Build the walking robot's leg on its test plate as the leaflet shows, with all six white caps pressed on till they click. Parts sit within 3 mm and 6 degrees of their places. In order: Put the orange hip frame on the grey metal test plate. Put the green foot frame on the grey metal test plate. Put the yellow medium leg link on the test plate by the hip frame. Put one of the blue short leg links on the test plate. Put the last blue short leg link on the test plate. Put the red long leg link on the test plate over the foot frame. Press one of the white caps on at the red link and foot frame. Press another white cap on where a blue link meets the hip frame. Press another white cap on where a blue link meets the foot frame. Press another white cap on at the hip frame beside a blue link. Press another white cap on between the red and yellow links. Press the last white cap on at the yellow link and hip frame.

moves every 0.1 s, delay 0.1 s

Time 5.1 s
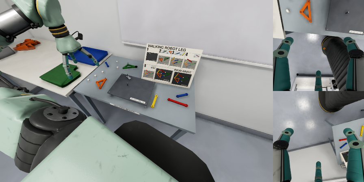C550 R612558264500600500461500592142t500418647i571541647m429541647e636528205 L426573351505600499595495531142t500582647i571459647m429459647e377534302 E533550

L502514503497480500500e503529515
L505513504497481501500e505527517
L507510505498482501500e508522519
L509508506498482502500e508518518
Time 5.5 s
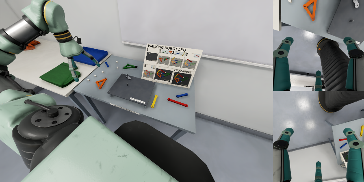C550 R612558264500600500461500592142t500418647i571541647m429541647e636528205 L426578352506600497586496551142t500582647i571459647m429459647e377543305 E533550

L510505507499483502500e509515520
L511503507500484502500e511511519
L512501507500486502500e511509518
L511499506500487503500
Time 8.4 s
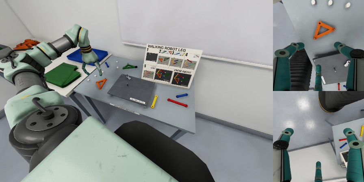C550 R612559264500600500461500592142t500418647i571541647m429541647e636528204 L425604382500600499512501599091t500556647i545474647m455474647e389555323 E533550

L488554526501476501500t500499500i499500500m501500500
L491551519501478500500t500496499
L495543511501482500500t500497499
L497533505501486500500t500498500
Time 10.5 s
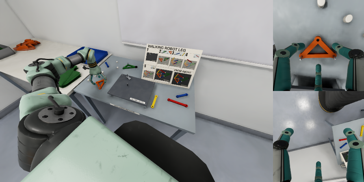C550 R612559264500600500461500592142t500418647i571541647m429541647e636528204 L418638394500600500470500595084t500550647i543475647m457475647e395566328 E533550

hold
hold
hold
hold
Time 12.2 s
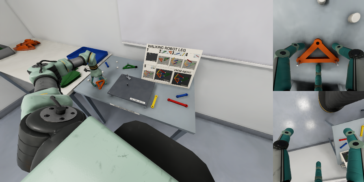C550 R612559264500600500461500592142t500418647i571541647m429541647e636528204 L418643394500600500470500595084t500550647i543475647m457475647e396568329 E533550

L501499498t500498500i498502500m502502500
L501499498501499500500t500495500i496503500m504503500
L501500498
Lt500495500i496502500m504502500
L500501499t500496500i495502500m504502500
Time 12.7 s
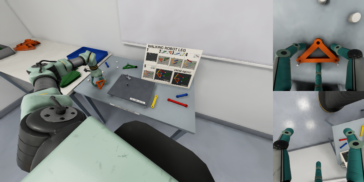C550 R612559264500600500461500592142t500418647i571541647m429541647e636528204 L418643394500600500469500595077t500546647i541477647m459477647e396568328 E533550

Lm504502500
Lt500495500i495502500m505503500
Lt500495500
Lt500495500i496503500m505503500
Lt500494500i496503500m505503500
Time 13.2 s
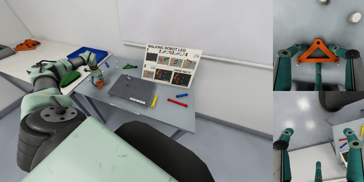C550 R612559264500600500461500592142t500418647i571541647m429541647e636528204 L418643394500600500469500595068t500540647i538478647m463479647e396568329 E533550

Lt500494500i496503500
Lt500499500i495502500m501500500
Li495502500
Lt500496499i497502499m504503499
Lt500491498i493504499m509505498
hold
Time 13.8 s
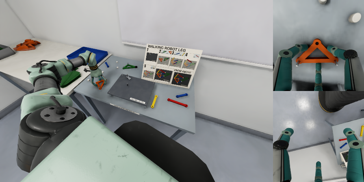C550 R612559264500600500461500592142t500418647i571541647m429541647e636528204 L418643394500600500469500595062t500535647i536479646m465480647e396568329 E533550

Li493504499
Lt500494498m508506498
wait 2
L500496499
L500491499500502500500
L500482499500510500500
L501473498500521500500
L504463496500533500500
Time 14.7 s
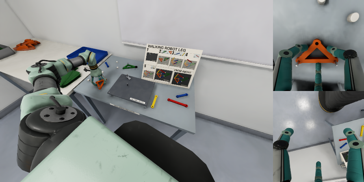C550 R612559264500600500461500592142t500418647i571541647m429541647e636528204 L418642394500600500470500596061t500534647i535480646m466480646e396567328 E533550

L509456494500542500500
L518454491500548500500
L527456487500551500500
L536463483500552500500
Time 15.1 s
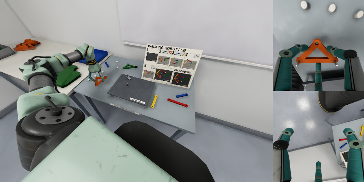C550 R612559264500600500461500592142t500418647i571541647m429541647e636528204 L420629393500600500512500599061t500534647i535480646m466480646e394562327 E533550

L543470481500552500500
L548478479500552500500
L551485477500552500500
L552491476500552500500
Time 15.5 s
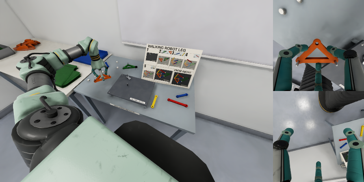C550 R612559264500600500461500592142t500418647i571541647m429541647e636528204 L433619388500600501564500577061t500534647i535480646m466480646e394560328 E533550

L552495476500552500500
L552497476500552500500
L552498477500552500500
L552498477500552500500
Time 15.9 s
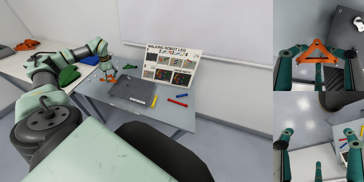C550 R612559264500600500461500592142t500418647i571541647m429541647e636528204 L449618381500600501595500530061t500534647i535480646m466480646e398561332 E533550

L551499477500552500500
L547500479500549500500
L540502482500545500500
L530505486500537500500
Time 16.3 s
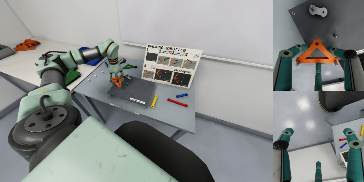C550 R612559264500600500461500592142t500418647i571541647m429541647e636528204 L465618374500600501597500475061t500534647i535480646m466480646e405562337 E533550

L521507490500529500500
L512506494500518500500
L505503497
hold
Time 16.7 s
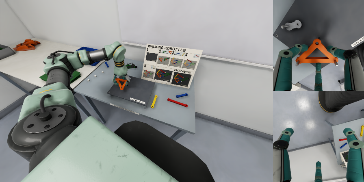C550 R612559264500600500461500592142t500418647i571541647m429541647e636528204 L473620371500600501583500444061t500534647i535480646m466480646e410563340 E533550

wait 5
L499499499
hold
hold
L499501498
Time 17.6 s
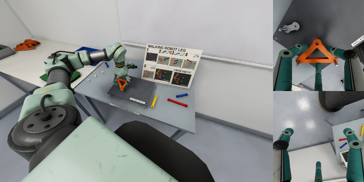C550 R612559264500600500461500592142t500418647i571541647m429541647e636528204 L474621371500600501580500440061t500534647i535480646m466480646e410563340 E533550

L499504497
L500505497
L500506497
L500505498
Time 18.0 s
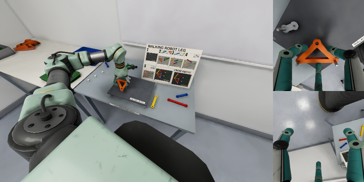C550 R612559264500600500461500592142t500418647i571541647m429541647e636528204 L474622370500600501580500440061t500534647i535480646m466480646e410563340 E533550

L500505499
L500506499
L500507499
L499509499
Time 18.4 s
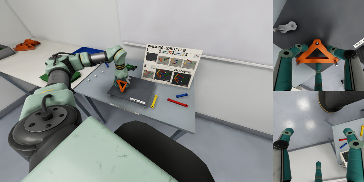C550 R612559264500600500461500592142t500418647i571541647m429541647e636528204 L474624370500600500580500440061t500534647i535480647m465480646e410564340 E533550

L499509499
L499509499
L500509499
L500507499
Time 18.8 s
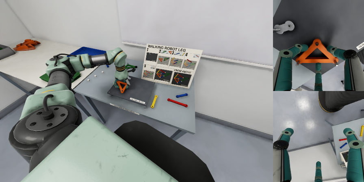C550 R612559264500600500461500592142t500418647i571541647m429541647e636528204 L474627370500600501580500440061t500534647i535480647m466480646e410566339 E533550

L500505499
hold
hold
hold
Lt500497499i497502499m504503499
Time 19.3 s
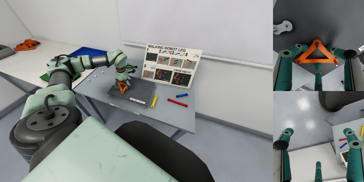C550 R612559264500600500461500592142t500418647i571541647m429541647e636528204 L474629370500600500580500440061t500535647i536480646m465480646e410567339 E533550

Lt500501500i499500500m500501500
Lt500501500i501499500m499499500
Lt500502500i502499500m498499500
Lt500503500i504498500m497498500
Lt500508500i504497500m495497500
Lm495497500
Li502499500m495498500
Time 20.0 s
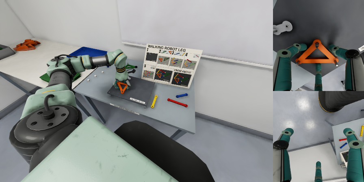C550 R612559264500600500461500592142t500418647i571541647m429541647e636528204 L474629370500600501580500440071t500541647i539477646m462478646e410567339 E533550

Lt500501500m496498501
Li502500500
L499497499i501500500
L499488499i498501500
L497475500i497501500m499500500
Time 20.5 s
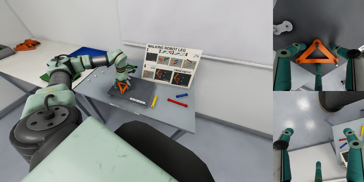C550 R612559264500600500461500592142t500418647i571541647m429541647e636528204 L474629370500600500580500440077t500544647i541477646m458476647e410567339 E533550

L489458506500498500500m503502500
L477447513500495500500m504502500
L461450523500493500500m504502500
L450461530500491500500
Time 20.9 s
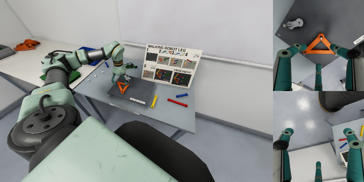C550 R612559264500600500461500592142t500418647i571541647m429541647e636528204 L469617373500600501582501442073t500544647i538478646m460477647e408562339 E533550

L450476530500492500500
L457487526500493500500
L472494517
hold
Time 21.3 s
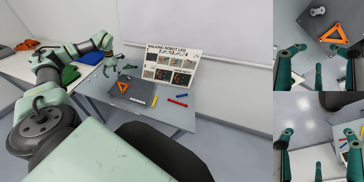C550 R612559264500600500461500592142t500418647i571541647m429541647e636528204 L456610381500600500586500449072t500544647i538478646m461478647e403557336 E533550

L494498502500499500500
hold
hold
hold
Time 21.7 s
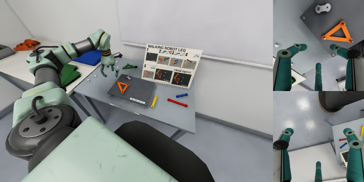C550 R612559264500600500461500592142t500418647i571541647m429541647e636528204 L452609383500600500587500451072t500544647i538478646m462478647e401556335 E533550

L500499499
B500506494
B500516483
B501528471
B502538461
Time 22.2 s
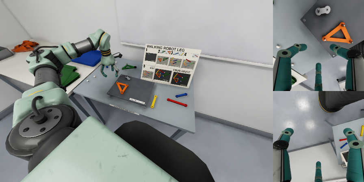C549 R612559264499600500461499592142t500418647i571541647m429541647e634528204 L452609384500600500587500451072t500544647i538478646m462478647e400556337 E533550

B503547452
B503554445
B504558441
B504560438
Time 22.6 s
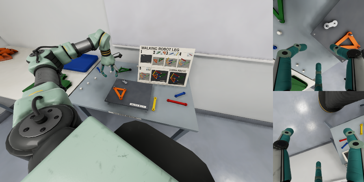C550 R612559265500600500461500592142t500418647i571541647m429541647e636528205 L452609384500600500587500451072t500544647i538478646m462478647e401556335 E533550

B504560438
B504557441
B504552447
B503545454
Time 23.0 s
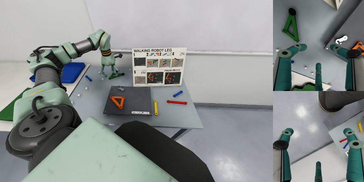C550 R612559264500600500461500592142t500418647i571541647m429541647e637528204 L453609384500600500587500451072t500544647i538478646m462478647e402556335 E533550

B502537462
B501526473
B500514485
hold
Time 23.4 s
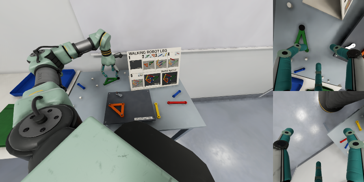C550 R613559264500600500461500592142t500418647i571541647m429541647e637528203 L453610383500600500587500451072t500544647i538478646m462478647e403556334 E533550

hold
hold
hold
hold
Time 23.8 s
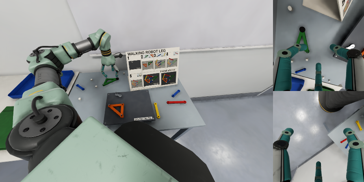C550 R612559264499600500461499592142t500418647i571541647m429541647e636528204 L453609383500600500587500451072t500544647i538478646m462478647e401556335 E533550

hold
hold
hold
hold
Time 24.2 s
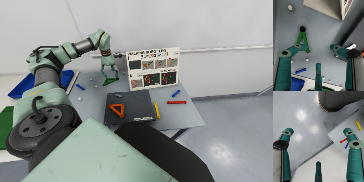C550 R612559264500600500461500592142t500418647i571541647m429541647e636528204 L452609383500600500587500451072t500544647i538478646m462478647e402556334 E533550

L498499501500493500500t500502500i502499500m499499500
L494501505500484500500
L490503509500472500500
L486505513500462500500
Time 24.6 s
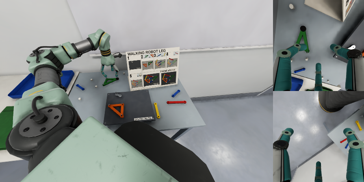C550 R612559264500600500461500592142t500418647i571541647m429541647e636528204 L452609384500600500590500456074t500545647i539477646m461477647e401556335 E533550

L483507516500456500500
L480509519500453500500
L478513522500452500500
L476517523500452500500
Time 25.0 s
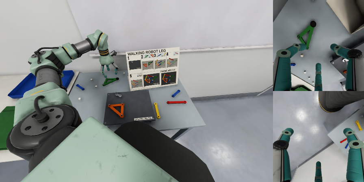C550 R612559264500600500461500592142t500418647i571541647m429541647e636528204 L447612389500600500600500499075t500546647i540477646m461477647e402558335 E533550

L476522523501452500500
L478526521501452500500
L482529518501452500500
L486530513500452501500
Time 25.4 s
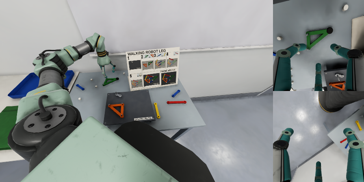C550 R612559264500600500461500592142t500418647i571541647m429541647e636528204 L440619397500600500587500549075t500546647i540477646m461477647e403561336 E533550

L490528509500454501500
L493525505500458501500
L496520502501465500500
L498515500501473500500
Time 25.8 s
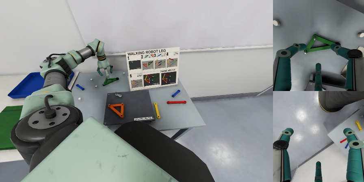C550 R612559264500600500461500592142t500418647i571541647m429541647e636528204 L436628401500600500552500585075t500546647i540477646m461477647e406566337 E533550

L499509499501483500500
L500504499
hold
hold
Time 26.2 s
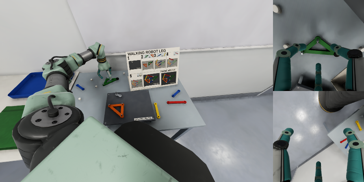C550 R612559264500600500461500592142t500418647i571541647m429541647e636528204 L435632401500600500531500595075t500546647i540477646m461477647e406568336 E533550

hold
hold
L499503499
L499508499
L499515499
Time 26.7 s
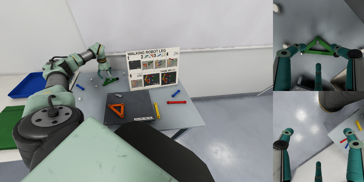C550 R612559264500600500461500592142t500418647i571541647m429541647e636528204 L435633401500600500530500595075t500546647i540477646m461477647e406568337 E533550

L500519499
L500520498
L499518498t500496500i496502500m503502500
L499513498500500500500t500497500m504503499
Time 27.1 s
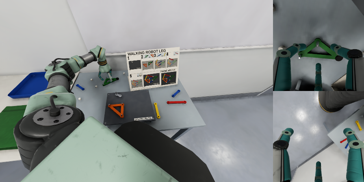C550 R612559264500600500461500592142t500418647i571541647m429541647e636528204 L435638401500600500530500595075t500546647i540477646m461477647e407571337 E533550

L500509498t500497500i498502500m502502500
L500505499t500497500i497502500m504502500
L500503499t500499500i499501500m500499500
Lm500499500
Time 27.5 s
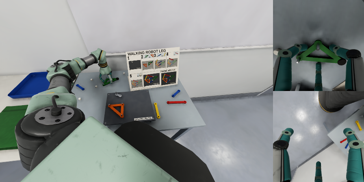C550 R612559264500600500461500592142t500418647i571541647m429541647e636528204 L435642401500600500530500595068t500542647i537479647m464479647e408573336 E533550

Lt500501500
Lm499499500
Lt500495500i496502500m504503500
hold
Lt500495500i496502500
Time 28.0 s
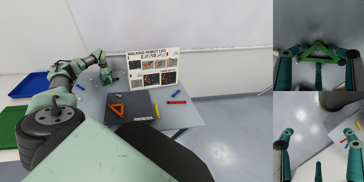C550 R612559264500600500461500592142t500418647i571541647m429541647e636528204 L435643401500600500530500595064t500539647i535480646m466480646e408573337 E533550

Lt500498500i498501500m502501500
Lt500495499i493504499m507504499
Lt500494498i492504498m508504498
Lt500493498i492505498m509505498
Lm508505498
L500500499
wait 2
L500491499
L500480498
L501461496
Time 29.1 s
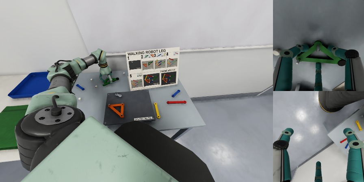C550 R612559264500600500461500592142t500418647i571541647m429541647e636528204 L435642401500600500530500595060t500538646i534481646m467481646e408573337 E533550

L504445492
L511434483
L521431473
L533439460
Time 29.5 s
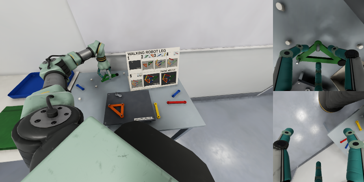C550 R612559264500600500461500592142t500418647i571541647m429541647e636528204 L437626398500600500530500595060t500538646i534481646m467481646e405566336 E533550

L542450450
L550465442i492503499
L554476438
L558486436499498500500
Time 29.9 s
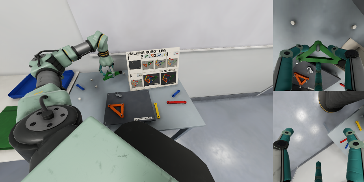C550 R612559264500600500461500592142t500418647i571541647m429541647e636528204 L450611384500600501530499595060t500537646i534480646m467481646e401561334 E533550

L560494436499497499500
L561501437499495499500
L561507437499494499500
L560512438499493500500
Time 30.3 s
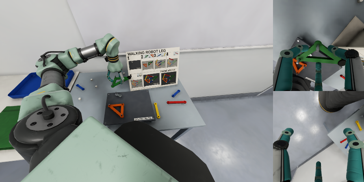C550 R612559264500600500461500592142t500418647i571541647m429541647e636528204 L469610365500600501527499596060t500537646i533480647m467481646e404562336 E533550

L560514439499493500500e547531521
L557515441499494500500e553531520
L553516444500494499500e554525518
L543518454e545520513
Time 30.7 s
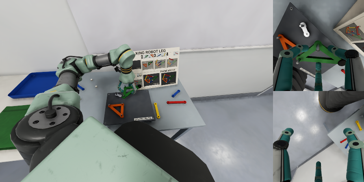C550 R612559264500600500461500592142t500418647i571541647m429541647e636528204 L488614346499600500520500598060t500537646i533480647m467481646e418570343 E533550

L531519466500497499500
L518514479
hold
hold
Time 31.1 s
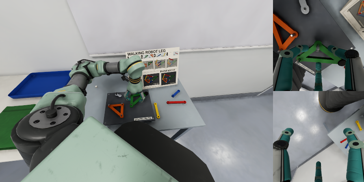C550 R612559264500600500461500592142t500418647i571541647m429541647e636528204 L497620336500600500516500599060t500537646i533480647m467481646e429576346 E533550

hold
hold
hold
L499507500
L498514500
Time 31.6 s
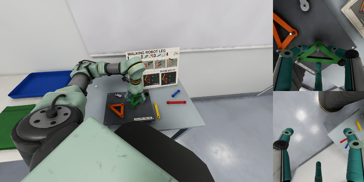C550 R612559264500600500461500592142t500418647i571541647m429541647e636528204 L498621335500600500516500599060t500537646i533480647m467481646e430577346 E533550

L497519500
L498519500
L499516500
L499511500
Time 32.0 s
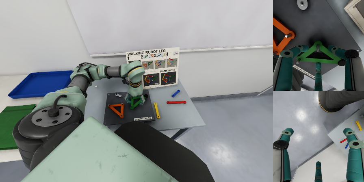C550 R612559264500600500461500592142t500418647i571541647m429541647e636528204 L498627335500600500516500599060t500537646i533480647m467481646e429580345 E533550

L499507499
L499504499
Lt500495499i493505498m508504498
hold
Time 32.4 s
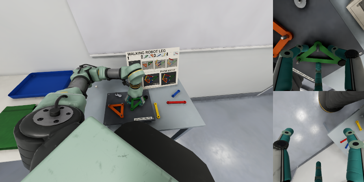C550 R612559264500600500461500592142t500418647i571541647m429541647e636528204 L497629335500600500516500599060t500537646i533480647m467481646e429582344 E533550

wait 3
L500499500500501500500t500497499i496502499m504502499
Lt500501500i500500501m501500500
Lt500501500i501499500m499499500
Lt500503500i502499500m498499500
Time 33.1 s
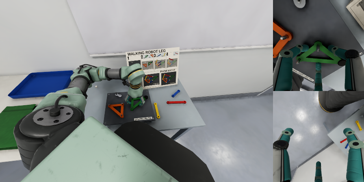C550 R612559264500600500461500592142t500418647i571541647m429541647e636528204 L498630336500600500517500599062t500538646i534480647m466480646e429582344 E533550

L499499499t500504500i503498500m497498500
Li504498500m497498500
Lm498499500
hold
